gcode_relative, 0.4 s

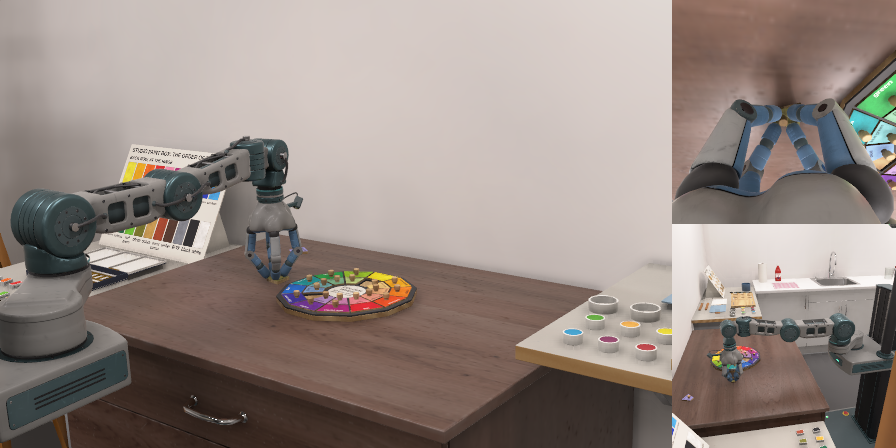R 735 84 875, 0 0 -100, -69 -72 0, 16, tips 0 -18 158, 19 0 158, 0 18 158, -19 0 158. Base. Camera -853 -1314 1508, 77 59 -25, 60 -80 -5

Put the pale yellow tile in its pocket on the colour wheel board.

G91 G1 X-0.2 Y-0.1 Z0.5 A0.0 B0.0 C0.0 S0.0
M100 (thumb) 0.0 7.7 -5.3
M100 (index) -12.6 0.0 -8.1
M100 (middle) 0.0 -11.9 -7.9
M100 (ring) 12.0 0.0 -7.9
